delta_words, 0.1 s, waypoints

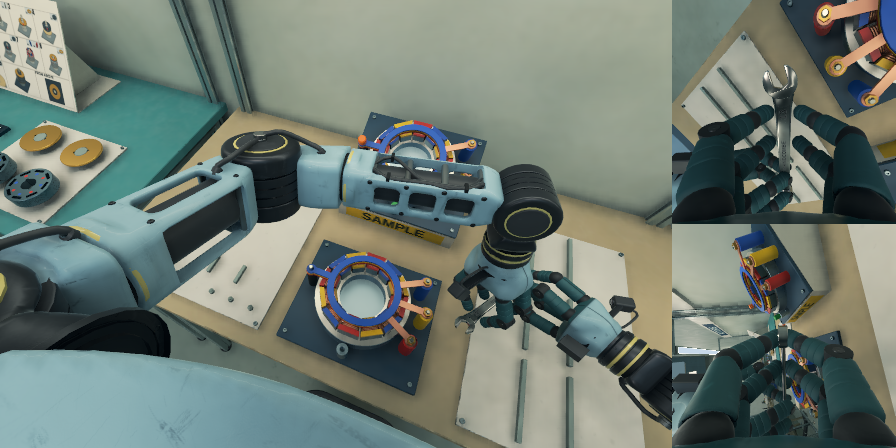R 313 499 209, -54 26 80, 15 97 -21, 0, tips 19 -6 130, 19 4 130, -19 7 130, -19 -7 130. L 241 498 170, 13 97 -22, -50 25 83, 18, tips 19 17 131, 19 -17 131, -19 -17 131, -19 17 131. Base. Camera 1531, 0 83 55, 100 0 0

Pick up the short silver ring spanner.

R right 0 tipaway 0t500509496i500482490m500474482r500526483 L right 0 tipaway 0 close 9t500495500i500505500m500507500r500493500 B500500500
